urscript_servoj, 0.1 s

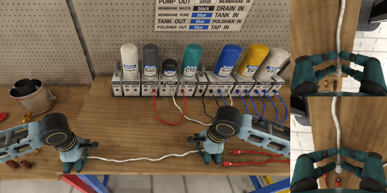R joints 52 68 -72 127 68 -84 54, 360 -235 22, 0 0 -100, 100 7 0, 1, tips 19 -8 109, 19 9 109, -19 13 109, -19 -13 108. L joints 48 73 -70 133 67 -83 61, 333 247 23, 0 0 -100, -100 -3 0, 1, tips 19 8 109, 19 -9 109, -19 -13 109, -19 13 109. Torso joints 706. Base. Head 0 45. Camera 134 0 568, 71 0 -71, 0 -100 0
servoj([0.9107, 1.1828, -1.2570, 2.2241, 1.1937, -1.4695, 0.9494]) # right
rq_move(252) # right
set_thumb([0.019, -0.008, 0.109]) # right
set_index([0.019, 0.009, 0.109]) # right
set_middle([-0.019, 0.013, 0.109]) # right
set_ring([-0.019, -0.013, 0.108]) # right
servoj([0.8404, 1.2776, -1.2228, 2.3231, 1.1769, -1.4516, 1.0611]) # left
rq_move(252) # left
set_thumb([0.019, 0.008, 0.109]) # left
set_index([0.019, -0.009, 0.109]) # left
set_middle([-0.019, -0.013, 0.109]) # left
set_ring([-0.019, 0.013, 0.109]) # left
set_torso([0.706])
set_base([0.000, 0.000, 0.0000])
set_head([-0.0008, 0.7847])

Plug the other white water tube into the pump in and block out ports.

servoj([0.9763, 1.1551, -1.2151, 2.2339, 1.2763, -1.5577, 0.8648]) # right
rq_move(255) # right
set_thumb([0.019, -0.006, 0.107]) # right
set_index([0.019, 0.006, 0.106]) # right
set_middle([-0.019, 0.010, 0.107]) # right
set_ring([-0.019, -0.010, 0.106]) # right
servoj([0.9084, 1.2362, -1.1793, 2.3333, 1.2530, -1.5416, 0.9688]) # left
rq_move(255) # left
set_thumb([0.019, 0.005, 0.108]) # left
set_index([0.019, -0.005, 0.107]) # left
set_middle([-0.019, -0.010, 0.107]) # left
set_ring([-0.019, 0.010, 0.107]) # left
set_base([0.000, 0.000, -0.0001])
set_head([0.0001, 0.7825])
